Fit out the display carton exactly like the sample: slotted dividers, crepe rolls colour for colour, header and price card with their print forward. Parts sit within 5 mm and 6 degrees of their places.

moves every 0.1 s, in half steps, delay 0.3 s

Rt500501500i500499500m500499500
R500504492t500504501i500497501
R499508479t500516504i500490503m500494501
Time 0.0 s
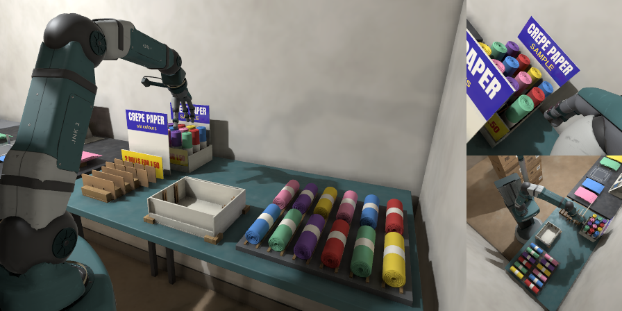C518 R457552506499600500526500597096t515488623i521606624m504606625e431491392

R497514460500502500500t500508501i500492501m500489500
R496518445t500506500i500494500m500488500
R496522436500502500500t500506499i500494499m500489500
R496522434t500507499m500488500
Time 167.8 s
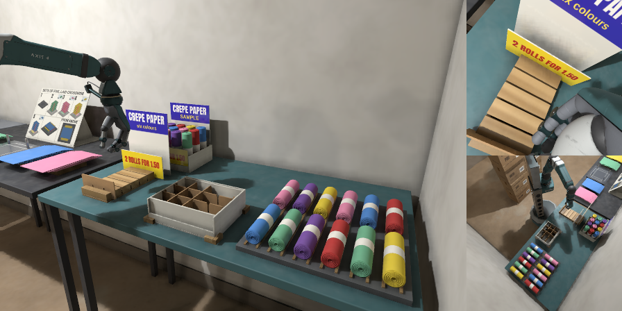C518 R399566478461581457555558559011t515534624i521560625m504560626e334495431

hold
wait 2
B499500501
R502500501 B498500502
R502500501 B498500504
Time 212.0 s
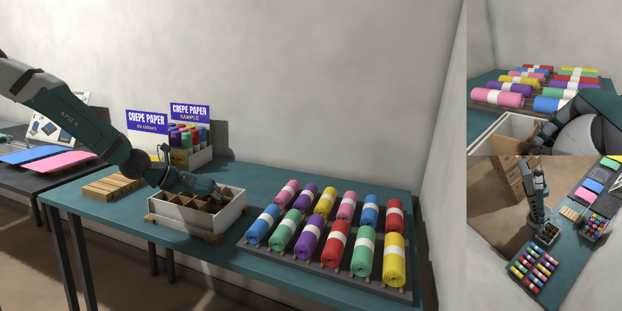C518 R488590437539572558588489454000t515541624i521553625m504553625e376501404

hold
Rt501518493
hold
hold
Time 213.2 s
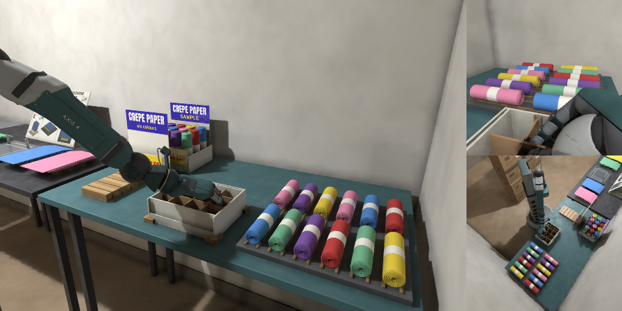C518 R488593437539572558588489454002t515538624i521555626m503555626e377502404

hold
hold
R500494500
R500486500
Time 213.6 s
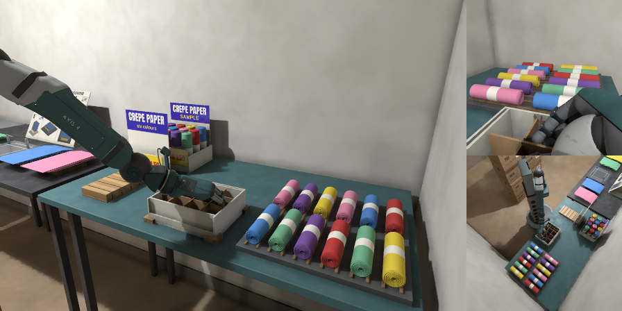C518 R488593437539572558588489454013t515533625i521561626m504561626e377502404

R500474500
R500464500
R500456500
R500454500
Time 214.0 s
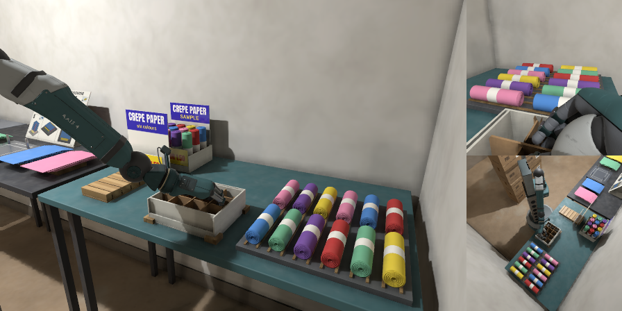C518 R489591437539572558588489454012t515534625i521561626m504561626e377501404

R500460500
R500472500
R500484500
R500492500
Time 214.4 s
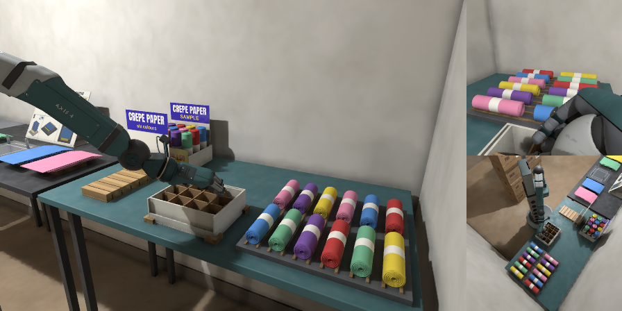C518 R489583437539572558588489453012t515534625i521561626m504561626e373498403

hold
hold
hold
R500496500
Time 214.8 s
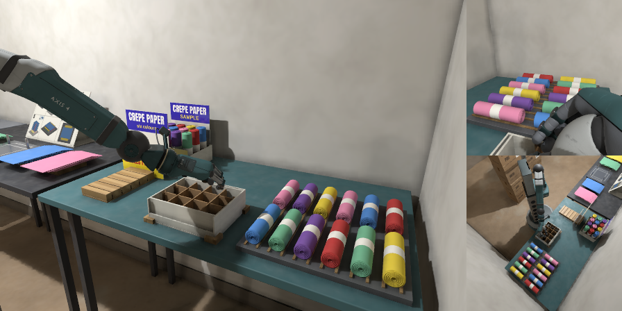C518 R489579437539572558588489453012t515534625i521561626m504561626e371497402

R500484500e500484500
R500468500e500466500
R500452500e500454500
R500446500e496452499
R500448500e496454499
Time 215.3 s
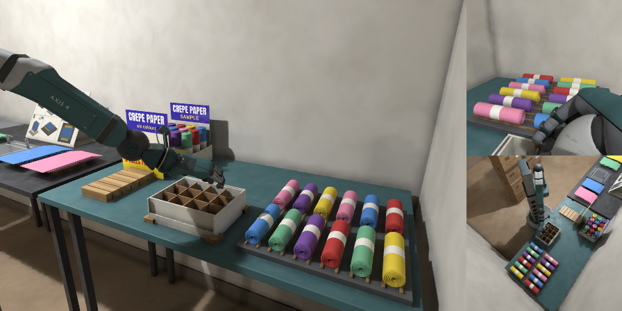C518 R489577437539572558588489453012t515534625i521561626m504561626e370496402

R500456500e498458499
R500460500e500460500
R500464500e502460501
R499474502e506464502
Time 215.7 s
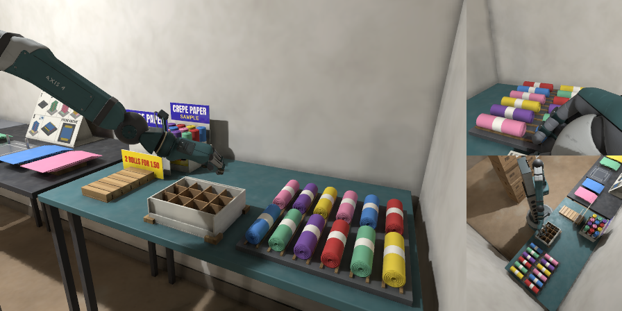C518 R489567437539572558588489453012t515534625i521561626m504561626e370486402

hold
R500500500
hold
hold
